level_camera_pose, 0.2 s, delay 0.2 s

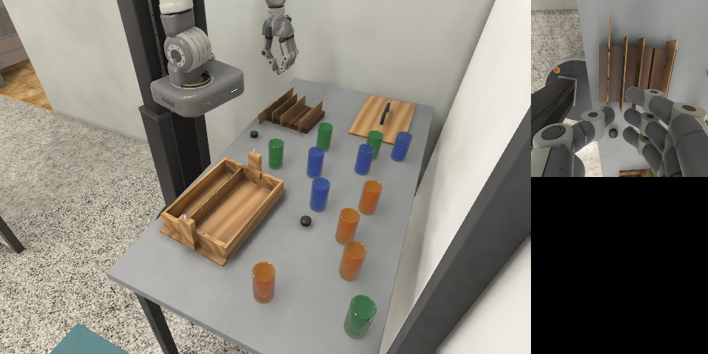R 53 528 1247, 8 99 -7, 84 -10 -53, 11, tips 0 -18 175, 30 16 178, 0 16 178, -30 16 178. Base. Camera 741, 0 66 75, 100 0 0
R513632562508599493584490447011t500500500i500500500m500500500r500500500 B500500500

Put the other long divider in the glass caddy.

R514651568508600495584491447011i500499500
